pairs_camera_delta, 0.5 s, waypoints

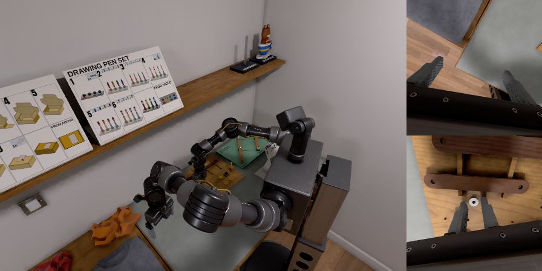R -20 317 1536, 4 80 60, 52 -53 68, 25. L -165 357 942, 4 80 59, 49 -53 69, 110. Base. Camera 1201, -4 -80 -59

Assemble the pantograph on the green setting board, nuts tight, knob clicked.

R: position x=+0 y=+8 z=+6 rotation rx=-0.1 ry=+0.3 rz=-0.2 | L: position x=+0 y=+0 z=+0 | base forward=+0 left=+0 turn_left=+0.0
